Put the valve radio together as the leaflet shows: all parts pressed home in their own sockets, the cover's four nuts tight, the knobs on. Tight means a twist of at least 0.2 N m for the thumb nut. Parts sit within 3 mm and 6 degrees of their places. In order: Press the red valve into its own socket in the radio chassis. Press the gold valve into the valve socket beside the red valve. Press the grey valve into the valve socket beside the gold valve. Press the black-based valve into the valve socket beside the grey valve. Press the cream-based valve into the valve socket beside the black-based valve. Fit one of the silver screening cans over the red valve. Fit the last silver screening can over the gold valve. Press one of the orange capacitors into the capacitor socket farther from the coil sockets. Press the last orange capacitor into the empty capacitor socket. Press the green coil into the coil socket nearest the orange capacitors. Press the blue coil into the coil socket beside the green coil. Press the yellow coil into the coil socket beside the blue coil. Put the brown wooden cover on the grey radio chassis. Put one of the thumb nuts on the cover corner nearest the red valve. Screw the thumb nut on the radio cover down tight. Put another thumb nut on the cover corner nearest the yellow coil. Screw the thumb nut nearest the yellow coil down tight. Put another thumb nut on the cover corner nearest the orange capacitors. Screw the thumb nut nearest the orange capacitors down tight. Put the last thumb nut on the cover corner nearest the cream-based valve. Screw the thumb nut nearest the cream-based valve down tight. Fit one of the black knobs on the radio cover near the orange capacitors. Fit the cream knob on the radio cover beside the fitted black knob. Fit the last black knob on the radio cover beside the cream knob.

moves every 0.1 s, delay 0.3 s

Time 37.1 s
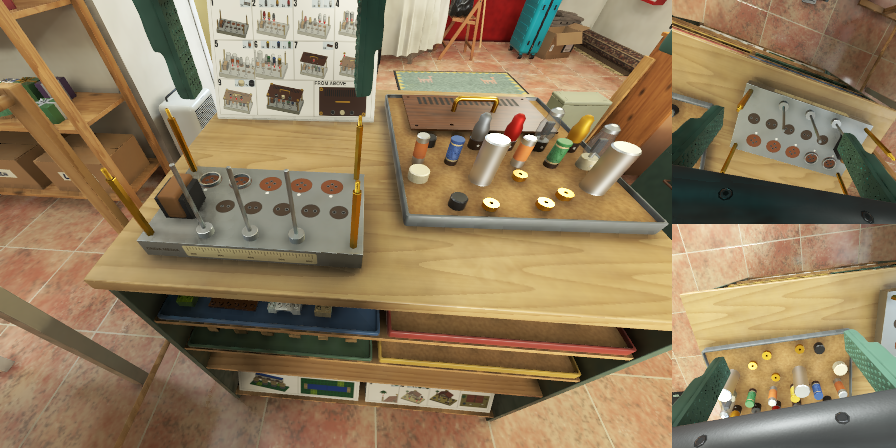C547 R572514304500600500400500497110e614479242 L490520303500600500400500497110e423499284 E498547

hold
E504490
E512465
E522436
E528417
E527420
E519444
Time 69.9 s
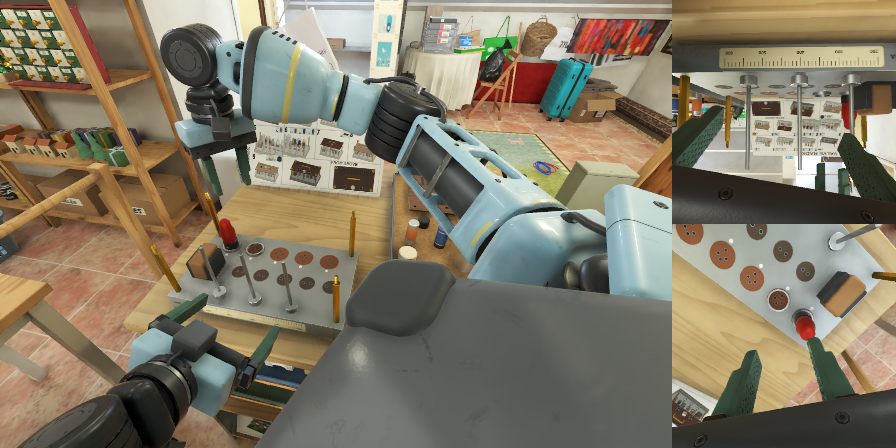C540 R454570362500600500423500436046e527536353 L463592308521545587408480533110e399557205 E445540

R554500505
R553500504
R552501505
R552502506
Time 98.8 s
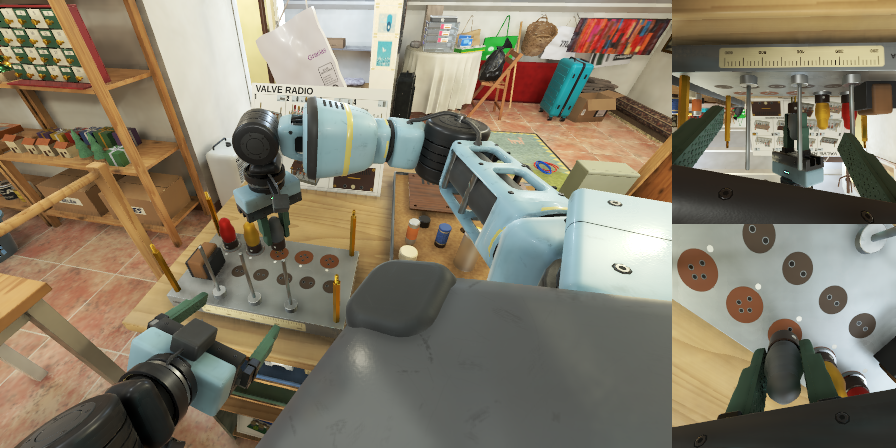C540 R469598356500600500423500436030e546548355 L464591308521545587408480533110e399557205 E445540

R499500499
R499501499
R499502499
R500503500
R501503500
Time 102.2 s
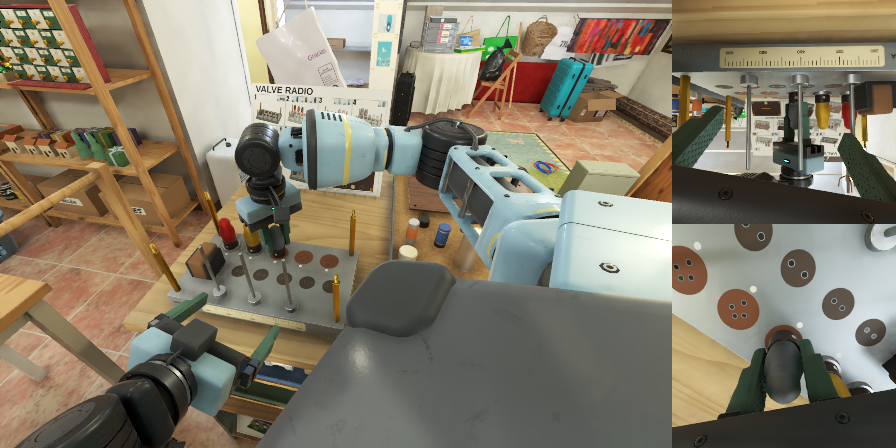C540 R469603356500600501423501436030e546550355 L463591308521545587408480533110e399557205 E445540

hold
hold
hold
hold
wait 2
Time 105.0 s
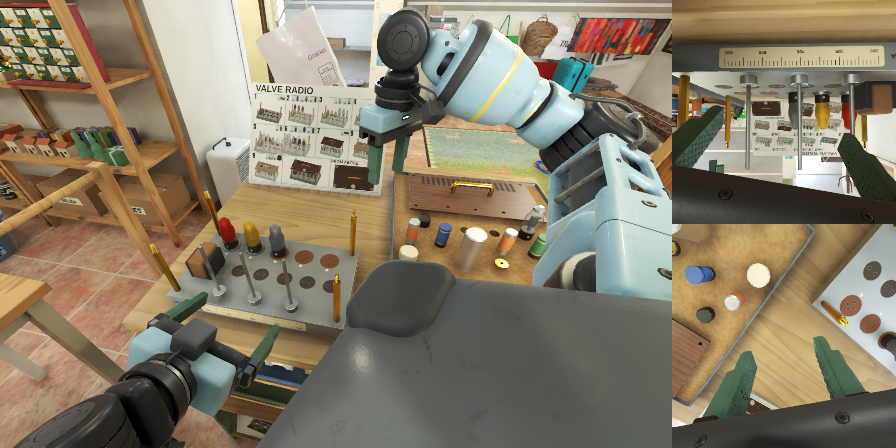C540 R526566366500600500424500435056e591541342 L464590308521545587408480533110e399557205 E445540

R551503505e531489466
R551503503500499499500e529479463
R551501504e525473462
R551500505e520470463
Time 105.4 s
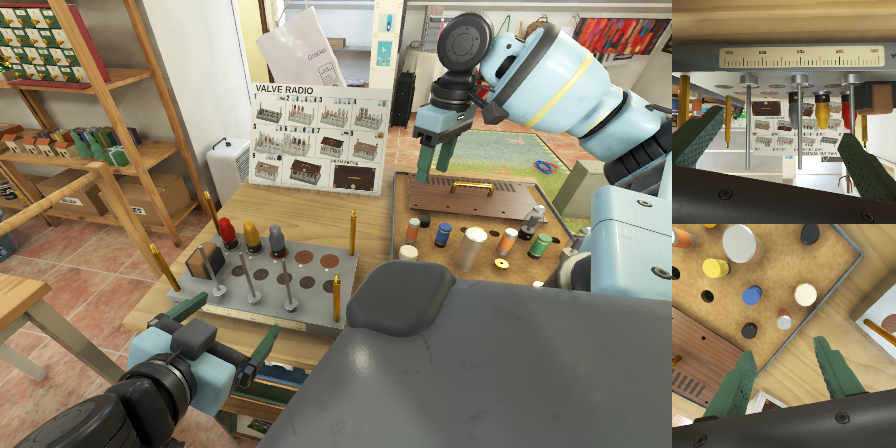C540 R549567368499600500424500435056e606541329 L464590308521545587408480533110e399557205 E445540

R551500506e515475467
R551500506
R552501505
R553501504
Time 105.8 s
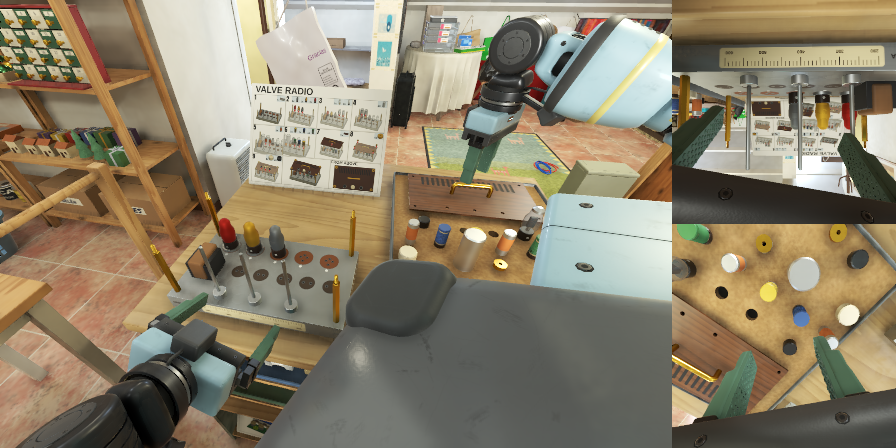C540 R570568370500600500425500434056e617531314 L463591308521545587408480533110e399557205 E445540

R553502504500499500500
R552504504
R545511504
R535519504
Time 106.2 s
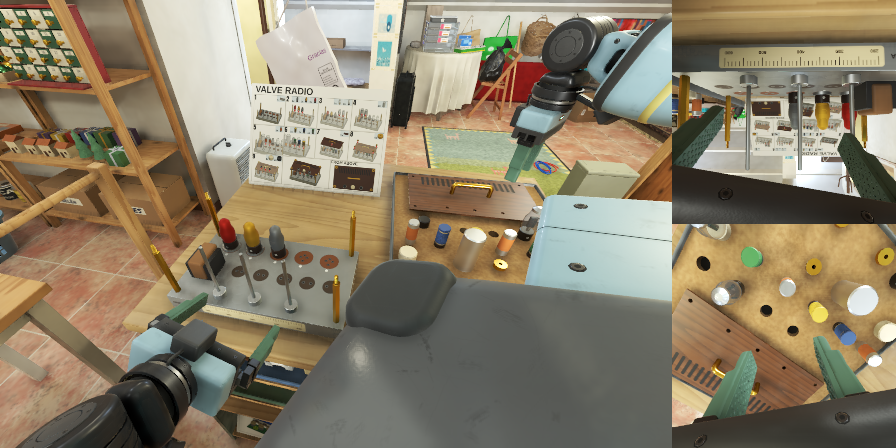C540 R593569372500600500425500434056e622528303 L463591308521545587408480533110e399557205 E445540

R524526503
R516528501e503512497
R508526500
R502522500
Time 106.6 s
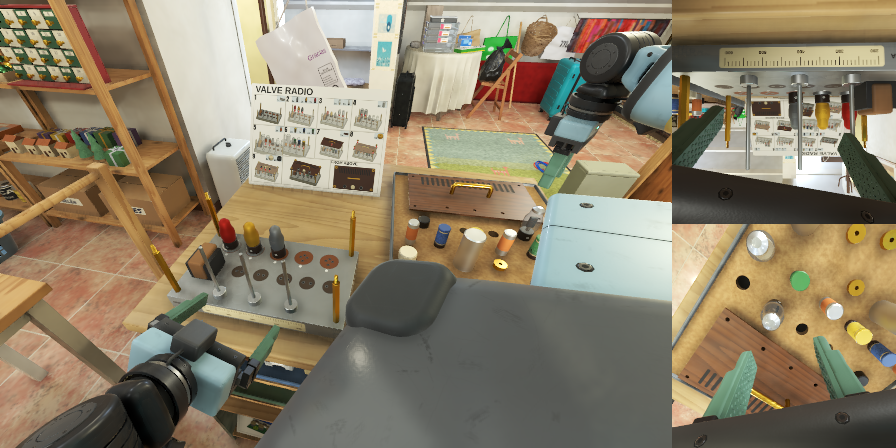C540 R611575374500600500426500433056e624529299 L463591308521545587408480533110e399557205 E445540

R500518500
R499514500
R499507500
hold
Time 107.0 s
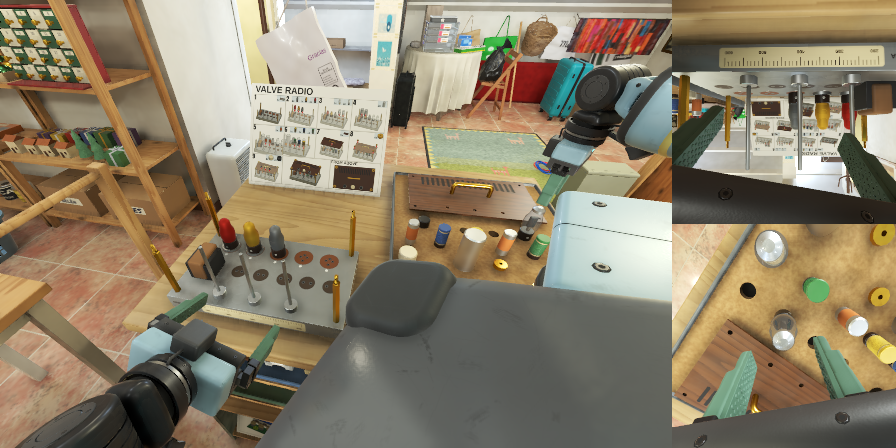C540 R614585374500600500425500433056e625533298 L463591308521545587408480533110e399557205 E445540

hold
R500505502
R500511503
R500516502
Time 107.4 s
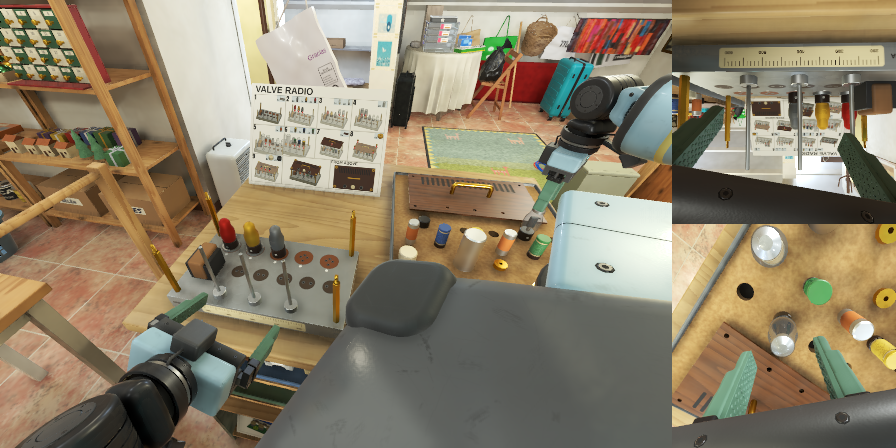C540 R614588374500600500425500433056e625534297 L463591308521545587408480533110e399557205 E445540

R500518501
R500519500
R500520500
R500520500
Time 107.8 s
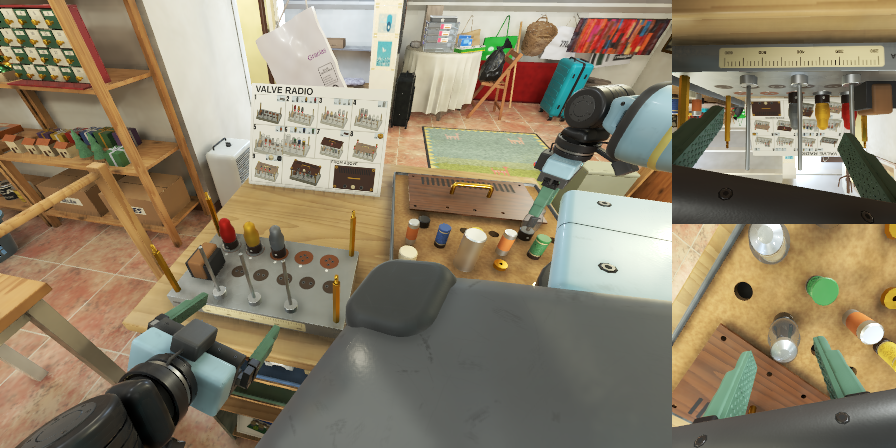C540 R614593374500600500425500433056e625535298 L463591308521545587408480533110e399557205 E445540

R501520500e500509501
R501516500
R500510500
R500504500
